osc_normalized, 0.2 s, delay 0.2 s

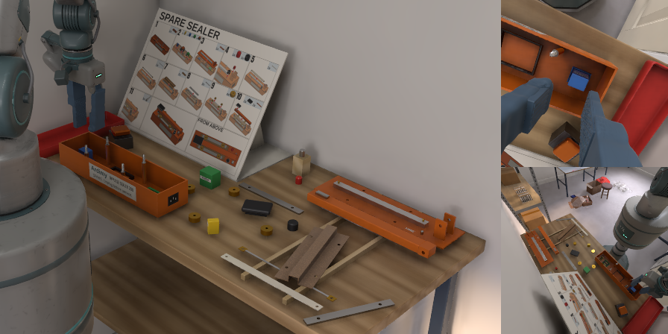R 385 356 107, 0 1 -100, -25 97 1, 35. Base. Camera -418 -1144 895, 58 67 -47, 77 -64 4

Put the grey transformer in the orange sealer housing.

[0.030, -0.010, 0.011, -0.005, -0.001, 0.213, 0.17, 0.000, 0.000, 0.000]
